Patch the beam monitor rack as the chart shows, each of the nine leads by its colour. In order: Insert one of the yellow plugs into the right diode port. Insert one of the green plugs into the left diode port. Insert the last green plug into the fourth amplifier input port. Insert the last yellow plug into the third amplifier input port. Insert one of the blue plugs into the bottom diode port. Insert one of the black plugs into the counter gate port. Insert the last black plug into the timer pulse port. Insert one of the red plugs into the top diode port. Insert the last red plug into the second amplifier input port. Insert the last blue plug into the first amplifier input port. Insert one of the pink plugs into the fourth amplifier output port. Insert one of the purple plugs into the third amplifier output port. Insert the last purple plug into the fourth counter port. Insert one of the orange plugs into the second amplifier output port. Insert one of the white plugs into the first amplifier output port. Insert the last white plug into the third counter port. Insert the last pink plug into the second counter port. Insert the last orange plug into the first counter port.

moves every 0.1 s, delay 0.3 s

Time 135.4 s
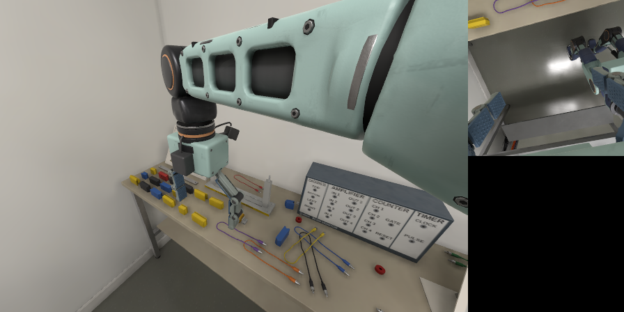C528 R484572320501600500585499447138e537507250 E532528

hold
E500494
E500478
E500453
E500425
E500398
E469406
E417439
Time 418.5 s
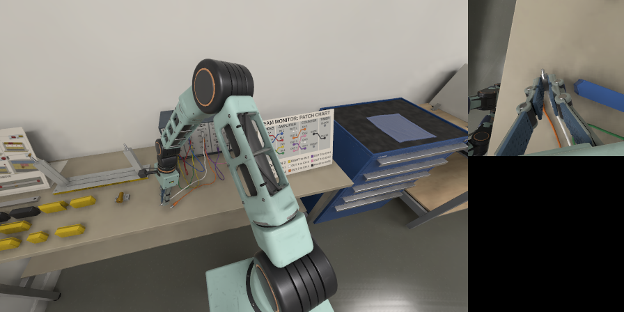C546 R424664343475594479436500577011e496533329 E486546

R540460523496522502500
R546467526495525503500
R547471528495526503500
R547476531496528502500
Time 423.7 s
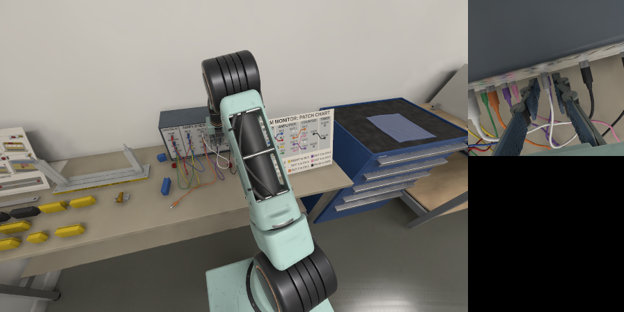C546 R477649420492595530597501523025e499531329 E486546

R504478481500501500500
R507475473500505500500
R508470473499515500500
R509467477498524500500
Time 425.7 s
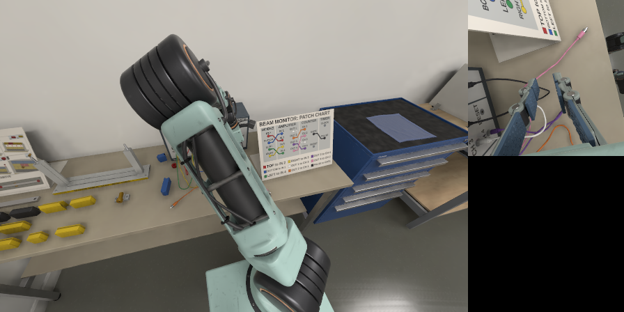C546 R510637384531595505517500401028e480523306 E486546

R525509483500530500500
R525509484500530499500
R523510485499529499500
R522512486499527500500
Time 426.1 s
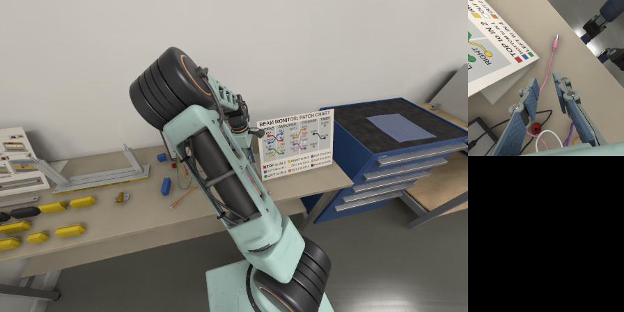C546 R521640377530595491472500404028e479528311 E486546

R517515489500520500500
R510517494500512500500
R504512497
hold
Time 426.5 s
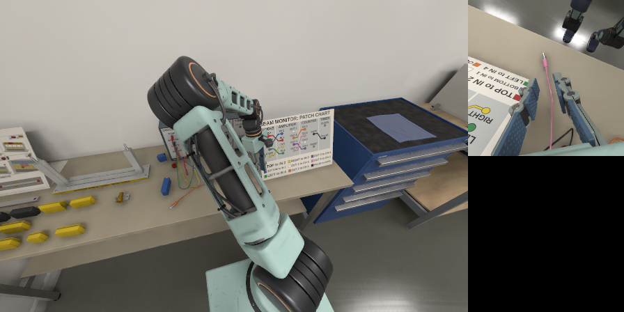C546 R531646370524595478433500426028e480533319 E486546

R500500499500500500500
hold
R500501500
R504506497499496499500
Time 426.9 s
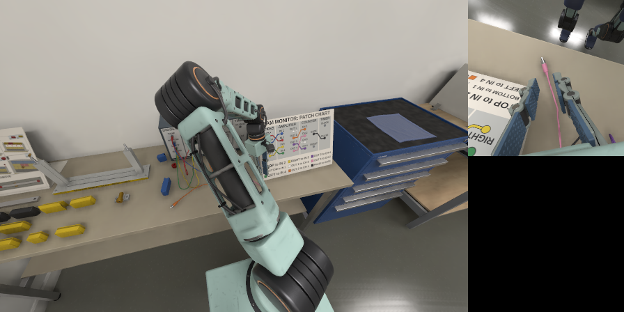C546 R533649369523595477430500429028e481535322 E486546

R508515492498493498500
R510528490498492497500
R511537490498492498500
R509537491499494498500
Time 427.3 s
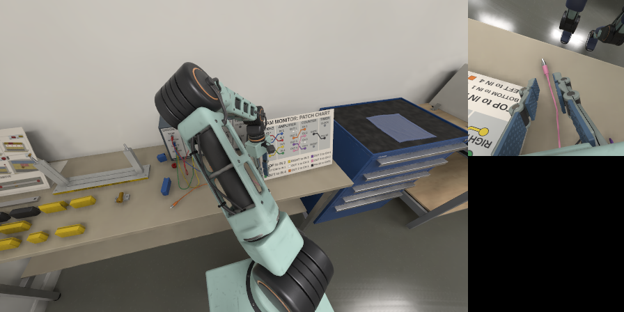C546 R534651368525594477432500427028e480535322 E486546

R506530495
R502521497
R501513499
R501505500
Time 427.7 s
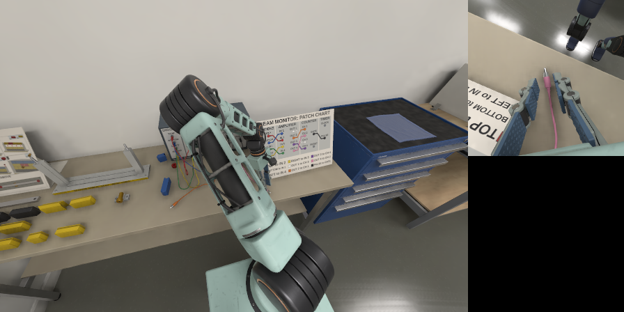C546 R538667364530593477440500420028e479544328 E486546

hold
hold
R500502499
R500501499500499500490
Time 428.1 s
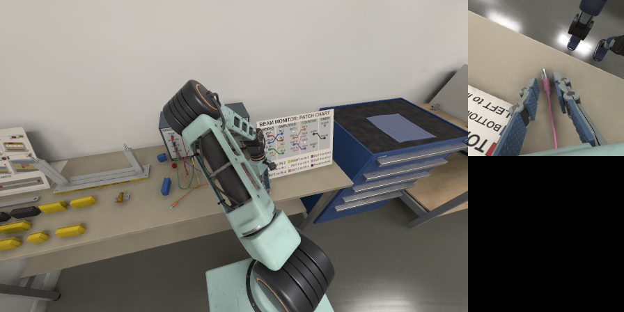C546 R539670364530593478440500420028e479545329 E486546

R501501499499499500490
R501501500499500500490
R500500500500501500482
hold
hold
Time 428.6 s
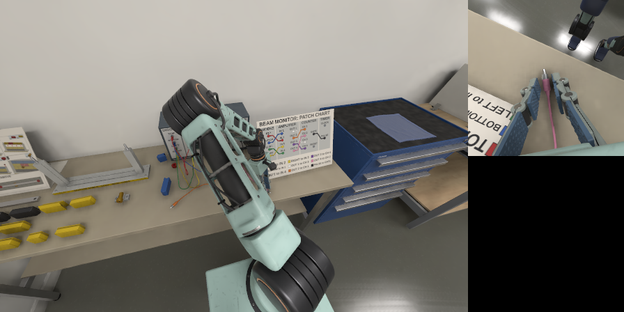C546 R539670364530593478440500420016e479545329 E486546

hold
hold
hold
hold
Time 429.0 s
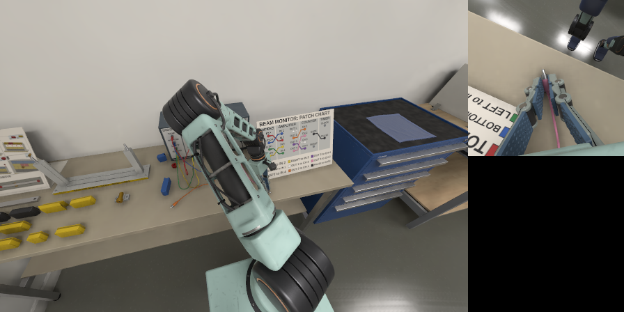C546 R539670364530593478440500420011e479545329 E486546

R500492500
R500482500
R500469500
R499460500500499501500
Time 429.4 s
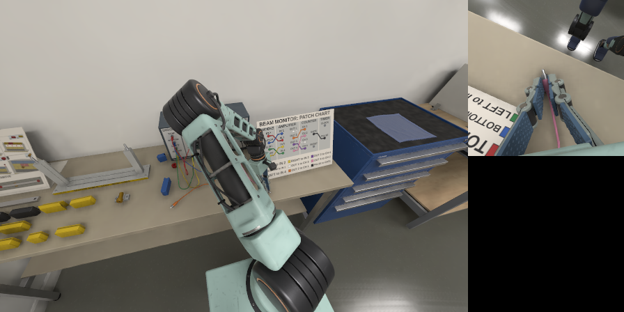C546 R539669364530593478440500420010e479544328 E486546

R496449500500495502500e502470473
R492444500501491504500
R483449501502483507500
R477456502503476511500
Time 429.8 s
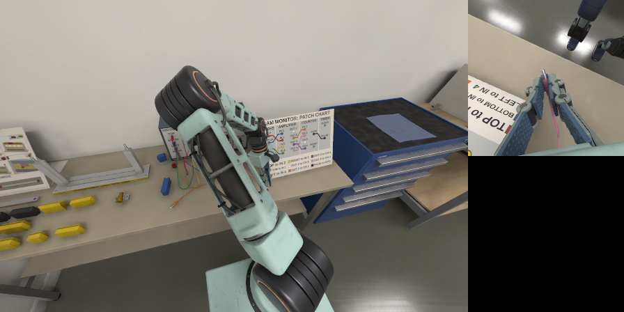C546 R538655364529593479441500419010e480537323 E486546

R474461503501473513500
R473463505499473514500
R470468507497473513500
R466472510496472512500
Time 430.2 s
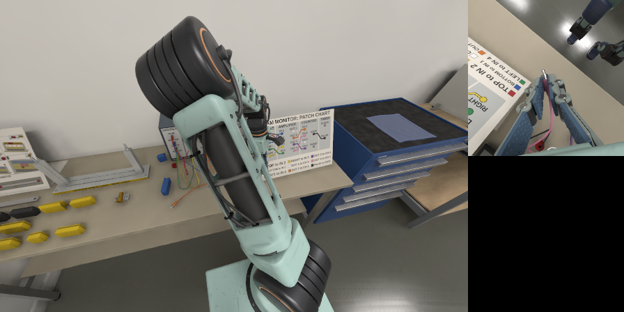C546 R530633365521597490466498406010e486519306 E486546

R460476512496472510500
R454479513497471508500
R449481512499470506500
R449484510500470504500
